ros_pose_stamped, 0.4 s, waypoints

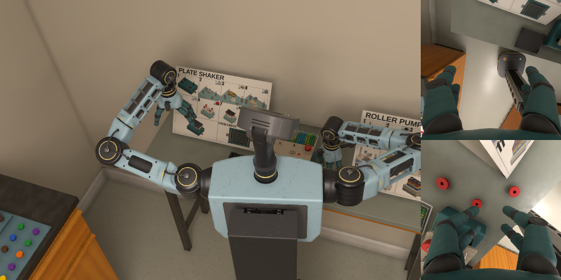R 376 -206 83, -1 0 -100, -94 -33 1, 38, tips 19 -27 131, 19 27 131, -19 26 131, -19 -27 131. L 379 346 345, 0 0 -100, 0 -100 0, 112, tips 19 66 131, 19 -66 131, -19 -66 131, -19 66 131. Base. Camera -830 -96 1638, 64 17 -75, 12 -98 -12
right_pose: {position: {x: 0.3756, y: -0.2056, z: 0.0835}, orientation: {x: 0.816, y: -0.577, z: -0.002, w: 0.002}}
right_gripper: {position: 0.0379}
right_thumb: {thumb_x: 0.0186, thumb_y: -0.0269, thumb_z: 0.1309}
right_index: {index_x: 0.0186, index_y: 0.0272, index_z: 0.1311}
right_middle: {middle_x: -0.0186, middle_y: 0.0263, middle_z: 0.1308}
right_ring: {ring_x: -0.0186, ring_y: -0.0266, ring_z: 0.1310}
left_pose: {position: {x: 0.3789, y: 0.3465, z: 0.3448}, orientation: {x: -1.000, y: 0.000, z: 0.001, w: 0.000}}
left_gripper: {position: 0.1117}
left_thumb: {thumb_x: 0.0186, thumb_y: 0.0661, thumb_z: 0.1310}
left_index: {index_x: 0.0186, index_y: -0.0661, index_z: 0.1310}
left_middle: {middle_x: -0.0186, middle_y: -0.0661, middle_z: 0.1310}
left_ring: {ring_x: -0.0186, ring_y: 0.0661, ring_z: 0.1310}
base: {forward: 0.0000, left: 0.0000, turn_left: 0.000}

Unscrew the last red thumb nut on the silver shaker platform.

right_pose: {position: {x: 0.4203, y: -0.1640, z: 0.1133}, orientation: {x: 0.429, y: -0.903, z: 0.000, w: 0.000}}
right_gripper: {position: 0.0380}
right_thumb: {thumb_x: 0.0186, thumb_y: -0.0267, thumb_z: 0.1310}
right_index: {index_x: 0.0186, index_y: 0.0275, index_z: 0.1312}
right_middle: {middle_x: -0.0186, middle_y: 0.0267, middle_z: 0.1308}
right_ring: {ring_x: -0.0186, ring_y: -0.0269, ring_z: 0.1311}
left_pose: {position: {x: 0.3790, y: 0.3466, z: 0.3447}, orientation: {x: -1.000, y: 0.000, z: 0.001, w: 0.000}}
